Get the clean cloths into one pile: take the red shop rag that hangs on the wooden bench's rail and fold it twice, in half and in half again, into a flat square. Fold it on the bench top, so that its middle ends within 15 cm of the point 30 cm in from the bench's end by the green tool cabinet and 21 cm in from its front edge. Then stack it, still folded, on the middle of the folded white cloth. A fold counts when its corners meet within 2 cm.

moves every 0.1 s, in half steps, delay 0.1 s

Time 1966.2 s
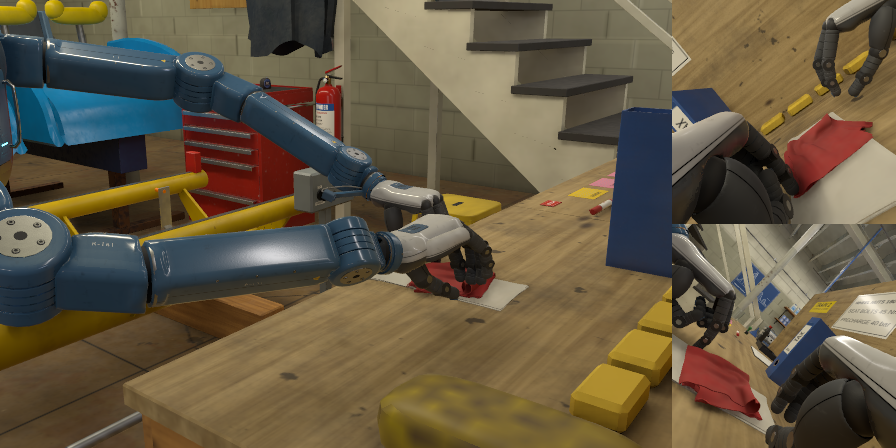C515 R550605532555576534557436552015t521548677i530584678m506584678r482585673l461589655e399569454 L548613592538588472428547551000t530437614i530425677m509438606r486443594l469445585e415529672

R498496503501500498500
hold
hold
hold
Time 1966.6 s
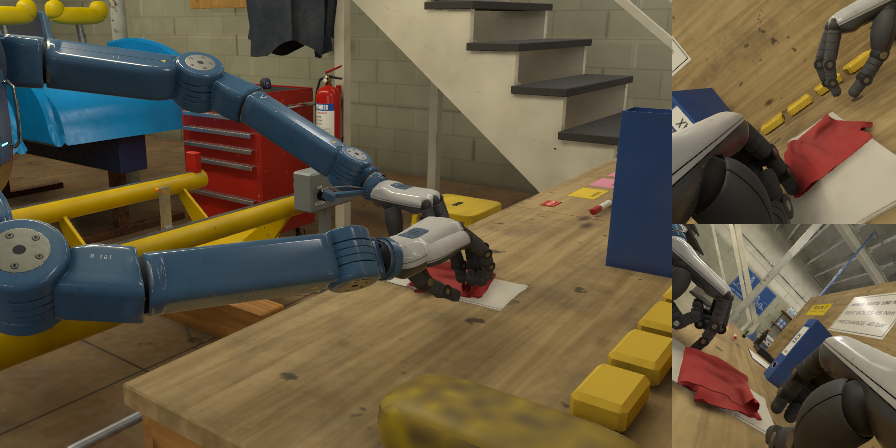C515 R550606531556575535556435550015t521548677i530584678m506584678r482585673l461589655e398571456 L548613592537588472428547552000t530437614i530425677m509438606r486443594l469445585e415529672

R493496510497498500500
R484496518493492500500
R475494531490486500500
R468492541487480501500
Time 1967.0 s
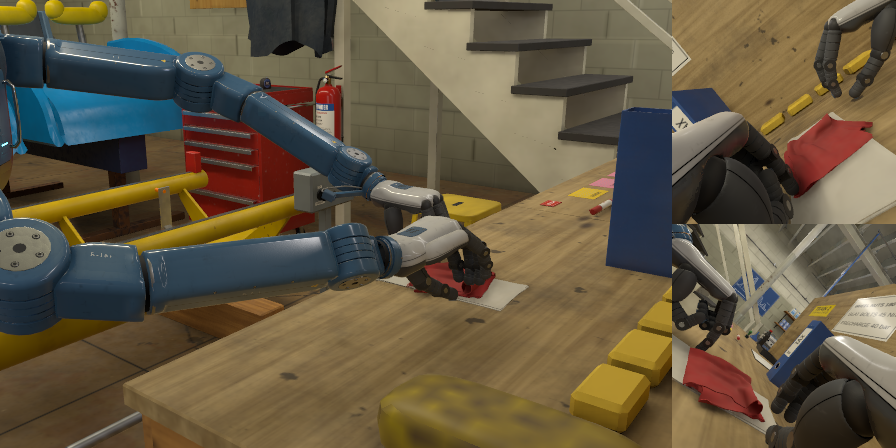C515 R549606533555576535555436553015t521548677i530584678m506584678r482585673l461589655e398571455 L548613592537588472428547552000t530437614i530425677m509438606r486443594l469445585e415529672

R467492550486480502500e519482511
R468496551488482503500e521480512
R475498548492488501500
R480500545496494502500
